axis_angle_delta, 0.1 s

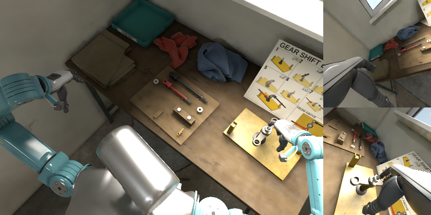R 466 -443 951, 1 0 -100, 92 39 1, 57, tips 15 -1 125, 15 98 124, 7 44 74. L 379 278 1161, 0 0 -100, -100 0 0, 96, tips 15 12 123, 21 -106 124, 4 -106 125. Base. Camera 76 -144 1830, 43 16 -89, 24 -97 -5

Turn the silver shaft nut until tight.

right position: -1.1 -0.5 0.3; rotation: -0.04 0.21 0.98 0.4; gripper: 5.0; thumb: 0.1 0.0 0.0; index: 0.2 -1.3 0.2; middle: 0.0 0.0 0.0
left position: -0.1 0.0 0.0; rotation: -0.07 -1.00 0.00 0.1
base: 0.0 0.0 0.0
